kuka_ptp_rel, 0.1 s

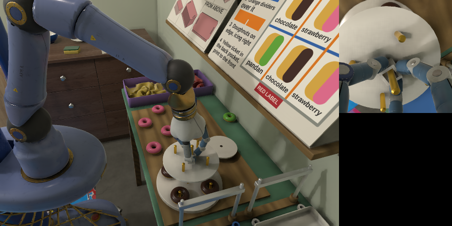R joints 3 16 -2 103 8 51 28, 535 -16 142, 20 8 -98, 78 -62 10, 15, tips 0 -19 146, 8 4 145, -16 10 145. Torso joints 417. Base. Camera 515 -483 619, -8 80 -59, 99 10 0

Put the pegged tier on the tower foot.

PTP_REL {A1 0.04, A2 0.97, A3 0.08, A4 0.71, A5 0.18, A6 -1.28, A7 -0.23}
GRIP(0.6)
